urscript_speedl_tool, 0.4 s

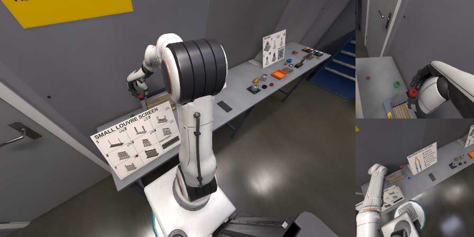R -230 544 609, 1 100 1, -92 0 39, 34, tips 21 39 176, 33 94 178, 9 94 178, -14 57 94, -30 56 85. Base. Head -34 52. Camera 778, 0 79 62, 100 0 0

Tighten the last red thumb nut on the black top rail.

speedl(in_tool([-0.004, -0.002, 0.000, 0.01, 0.02, -1.25]), a=5)
rq_move(191)
set_thumb([0.000, 0.000, 0.000])
set_index([0.000, 0.000, 0.000])
set_middle([0.000, 0.000, 0.000])
set_ring([0.000, 0.000, 0.000])
set_little([0.000, 0.000, 0.000])
set_base([0.000, 0.000, 0.000])
set_head([0.00, 0.00])
